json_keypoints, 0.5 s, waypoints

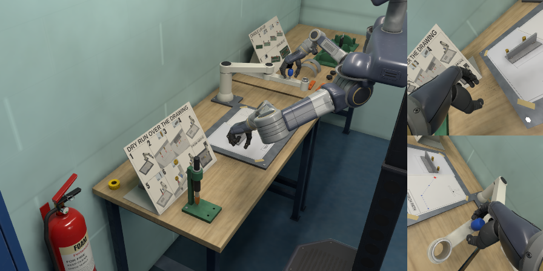R 517 -453 192, 0 0 -100, 87 50 0, 40, tips 15 19 124, 24 74 125, 6 74 125, -10 40 66, -21 39 60. L 493 170 131, 0 0 -100, -100 1 0, 38, tips 15 -21 124, 24 -73 125, 6 -73 125, -10 -40 66, -21 -39 59. Base. Camera -137 1501 1161, 43 -71 -56, -85 -52 0
{"right": {"points": [516.6, -452.7, 312.4, 491.2, -467.5, 192.3, 543.1, -437.5, 192.6], "thumb": [14.9, 19.4, 124.3], "index": [23.6, 74.5, 125.2], "middle": [6.1, 74.2, 125.1], "ring": [-10.0, 40.4, 66.0], "little": [-21.5, 39.3, 59.7]}, "left": {"points": [492.8, 169.5, 250.7, 464.3, 169.9, 130.7, 521.8, 169.1, 130.8], "thumb": [14.8, -20.6, 123.9], "index": [24.1, -73.3, 124.8], "middle": [6.2, -72.9, 125.2], "ring": [-9.5, -39.8, 66.0], "little": [-21.1, -38.8, 59.4]}, "base": [0.0, 0.0, 0.000]}

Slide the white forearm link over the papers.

{"right": {"points": [515.6, -453.5, 312.6, 497.5, -464.1, 192.5, 534.8, -442.5, 192.7], "thumb": [15.0, 28.0, 124.3], "index": [23.6, 65.9, 125.2], "middle": [6.1, 64.4, 125.1], "ring": [-10.0, 40.4, 65.3], "little": [-20.9, 39.3, 58.9]}, "left": {"points": [492.7, 169.4, 250.8, 464.2, 169.8, 130.7, 521.7, 169.0, 130.8], "thumb": [15.0, -21.1, 123.9], "index": [24.1, -73.4, 124.8], "middle": [6.1, -72.6, 125.1], "ring": [-9.6, -40.2, 65.4], "little": [-20.9, -38.8, 59.4]}, "base": [0.1, 0.1, 0.000]}
